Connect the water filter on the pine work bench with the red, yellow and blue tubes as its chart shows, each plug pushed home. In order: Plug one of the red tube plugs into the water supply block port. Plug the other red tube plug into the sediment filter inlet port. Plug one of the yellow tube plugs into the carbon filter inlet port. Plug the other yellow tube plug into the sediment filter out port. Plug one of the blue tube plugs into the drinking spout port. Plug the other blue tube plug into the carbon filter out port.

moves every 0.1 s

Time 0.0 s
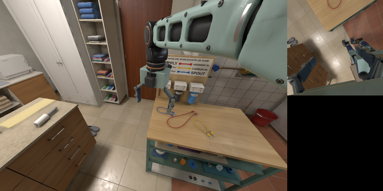C535 R509573332503600500586498448138e537503248 E530535

hold
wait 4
Re505500502
hold
hold
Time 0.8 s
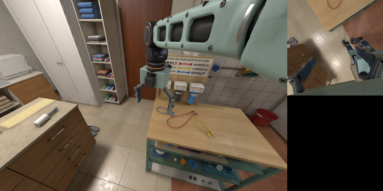C535 R510573332503600500585497448138e538503249 E530535

hold
hold
hold
hold
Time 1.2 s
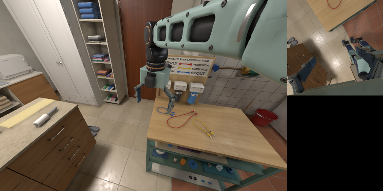C535 R509573332503600500585498448138e538503249 E530535

B505501505
B517503516
B532505530
B544508541
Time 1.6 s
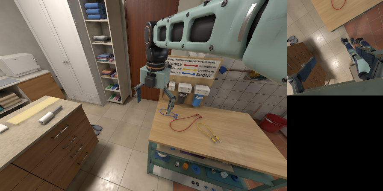C535 R509573332503600500585498448138e538503247 E530535

B552510549
B556511553
B557511554
B551510548
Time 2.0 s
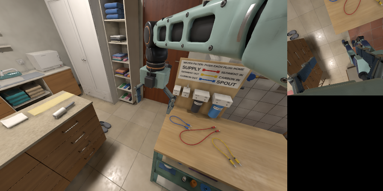C535 R509573332503600500585498448138e537503246 E530535

B542508540
B529506528
B515503515
hold
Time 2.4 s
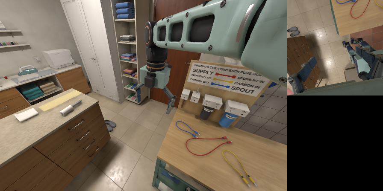C535 R509573332503600500586497448138e538503248 E530535

hold
hold
hold
hold
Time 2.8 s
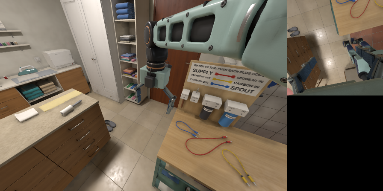C535 R509573332503600500586498448138e538503249 E530535

hold
hold
E500491
E500469
E498439
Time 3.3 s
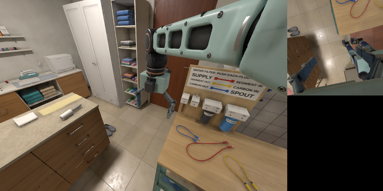C531 R510574331503600500585498448138e538504248 E530532

E455448
E409468
E372489
E359497
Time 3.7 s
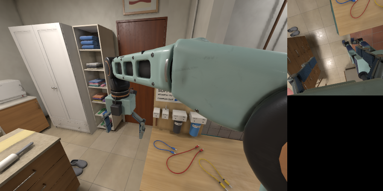C522 R470578327503600501599498483138e528508260 E508523

E392525
E438550
E475556
E492539
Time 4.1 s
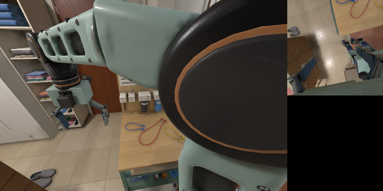C532 R443574315502600502599498512138e517504268 E492533

hold
hold
hold
hold
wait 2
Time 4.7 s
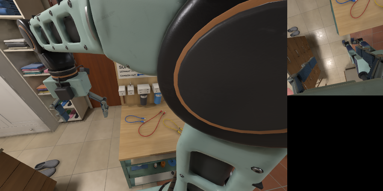C535 R442573316502600502599498513138e516503269 E491535

R505504507501501500500
R511508515503501500500
R517511522504502500500
R520513527505502500500
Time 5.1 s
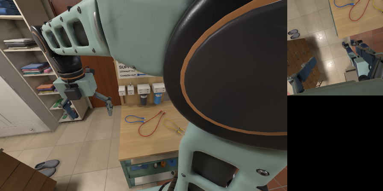C535 R446576321502600505599497511138e518502268 E491535

R521515530506502500500
R521516530506503501500
R521516530506503501500
R522515529506503500500
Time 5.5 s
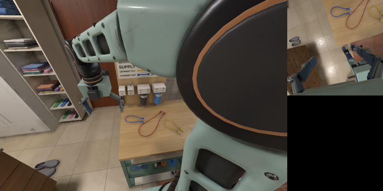C535 R455583334502599513600497507138e521502268 E491535

R521514529506502500500
R520515530506502500500
R519515530506503500500
R519515530506503500500
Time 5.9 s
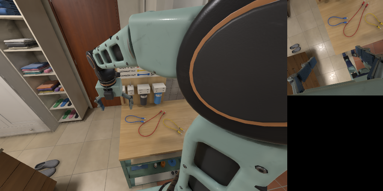C535 R464589347502598521600497503138e521502269 E491535

R520516529506502500500
R520516528506502500500
R520516529506503500500
R521516530506503500500
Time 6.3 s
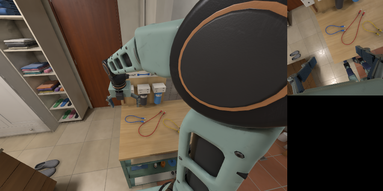C535 R473596360503596529600497499138e520503272 E491535

R522516530506502501500
R522516529506502501500
R521516529506503500500
R519516529506503500500
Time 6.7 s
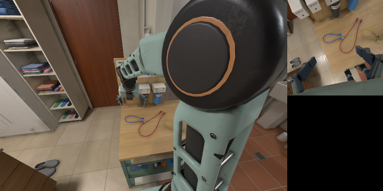C535 R483604374504593537600498495138e519503276 E491535

R520516529506503500500
R520515528506502500500
R516512522505502500500
R511508514
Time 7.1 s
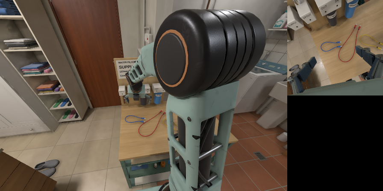C535 R491610385505590544600498491138e517505282 E491535

R505504507502500500500
hold
hold
hold
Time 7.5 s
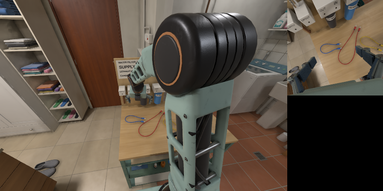C535 R492611387505589545600499491138e516505284 E491535

hold
R506505505500503500494
R512511510500505500483
R518516515500507500500
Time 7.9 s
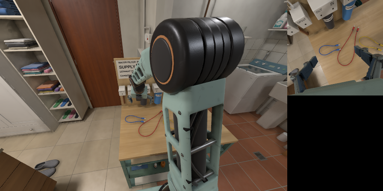C535 R496614390507589545599499486127e515506286 E491535

R523519517500509500478
R524521517500510500500
R524522518500510500485
R524522518500510500500
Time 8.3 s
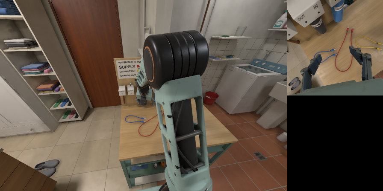C535 R506624398514589542596499472100e512510295 E491535

R524521518501510500483
R524520518501509500500
R523521517500509500484
R523522517500510500500
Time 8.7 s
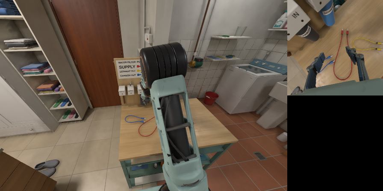C535 R516633406520590540591499458077e510516306 E491535

R522522517500510500484
R522522517501510500500
R522521517501509499483
R524521518500510499500
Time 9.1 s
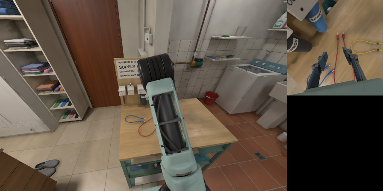C535 R526643413526589537583498445055e508524316 E491535

R524521518500510500483
R524521517501509500500
R523519517501509500490
R518515514501507500500
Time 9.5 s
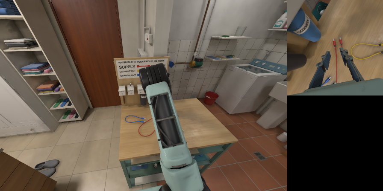C535 R537652421531589532574498433039e509534327 E491535

R512511510500505500500
R506506505
hold
hold
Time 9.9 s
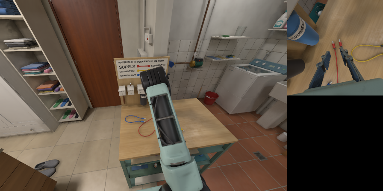C535 R539654423532590531572498431039e509538330 E491535

hold
R501506503501500500503
R503514506501500500495
R504522509
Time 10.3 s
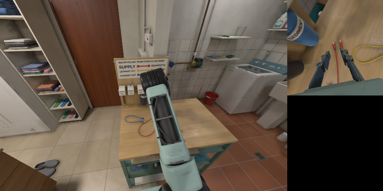C535 R540658425532589532572499431036e509540331 E491535

R503527511500500500491
R504529511
R505527511
R504521508
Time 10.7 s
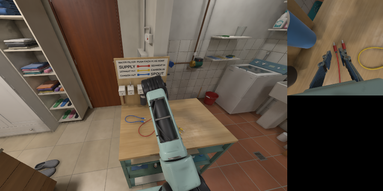C535 R542670429532589531572498431031e510550338 E491535

R502514505
R501506503
R501502501501500500503
R500500500
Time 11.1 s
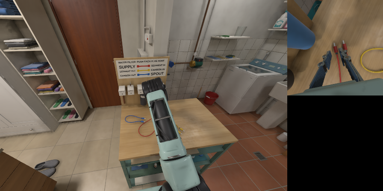C535 R542673430532589532572499431033e511553340 E491535

hold
R500499501500500500495
R500500500
hold
